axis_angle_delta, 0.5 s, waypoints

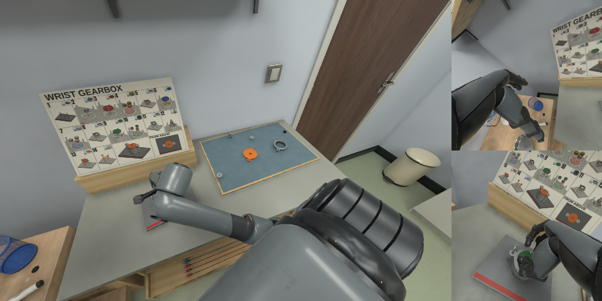R 489 -43 94, 7 24 -97, 99 -12 4, 10, tips 17 28 108, 26 65 109, 6 44 74, -13 40 67. L 480 218 432, 0 0 -100, -92 -40 0, 96, tips 17 13 122, 29 -106 123, 6 -107 125, -18 -107 121. Base. Head -38 45. Camera 114 -50 602, 55 -44 -71, -62 -78 0

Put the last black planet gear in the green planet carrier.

right position: 2.0 -8.3 2.0; rotation: -0.49 -0.03 -0.87 3.5; gripper: 1.0; thumb: 0.0 0.0 0.0; index: 0.0 0.0 0.0; middle: 0.0 0.0 0.1; ring: 0.0 0.0 0.0
left position: 0.0 0.0 0.0; rotation: 0.18 0.24 -0.95 0.1
base: 0.0 0.0 0.0
